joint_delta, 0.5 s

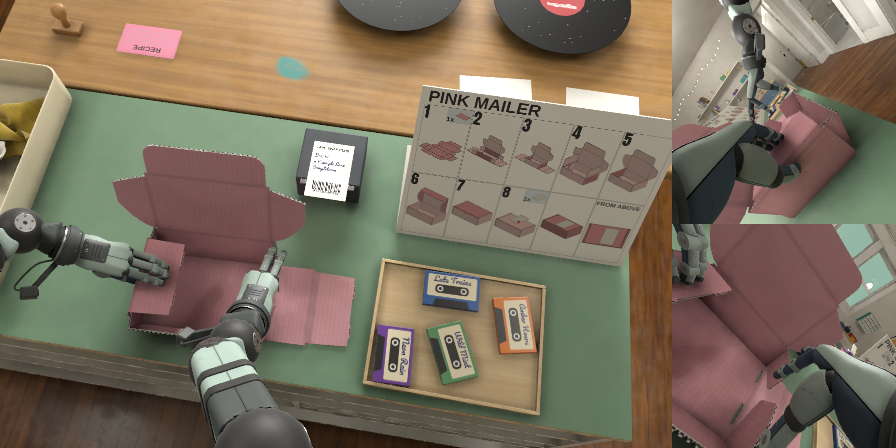R joints 150 0 24 122 30 9 21, 508 -136 91, 8 -2 -100, 98 -18 8, 81, tips 3 -23 96, 17 58 108, 4 125 89, -15 119 85. L joints 110 30 48 74 1 -57 -98, 545 77 74, -4 -29 -96, 12 95 -30, 45, tips 14 -31 104, 16 -88 105, 3 -91 105, -11 -90 102. Torso joints 618. Base. Camera 224 -263 1100, 38 0 -92, 1 -100 1

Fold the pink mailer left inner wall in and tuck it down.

R493489505492514484530500t500499499i500504500m500500500r500500500 L500499499499501500500497t500498499i500501500m500502500r500500500 B500500500
